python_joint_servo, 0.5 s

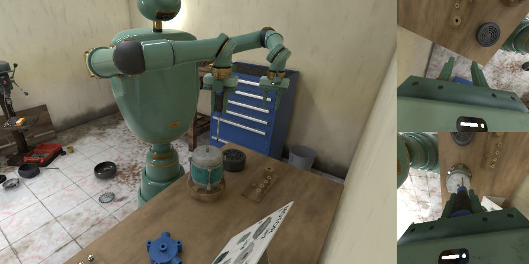R joints 106 4 -90 93 138 -110 -1, 384 56 359, 0 0 -100, 81 59 0, 29. L joints 128 68 -125 118 129 -98 16, 391 337 312, 0 0 -100, -86 -50 0, 40. Torso joints 413. Base. Camera 971 -456 676, -72 52 -47, 58 82 1
right.servo_j([1.851, 0.064, -1.566, 1.622, 2.401, -1.919, -0.021])
right.gripper.move(0.029)
left.servo_j([2.235, 1.179, -2.186, 2.059, 2.255, -1.708, 0.278])
left.gripper.move(0.040)
torso.move(0.413)
base.move(0.000, 0.000, 0.000)

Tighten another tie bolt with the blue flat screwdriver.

right.servo_j([1.699, 0.073, -1.392, 1.773, 2.412, -2.150, -0.773])
right.gripper.move(0.019)
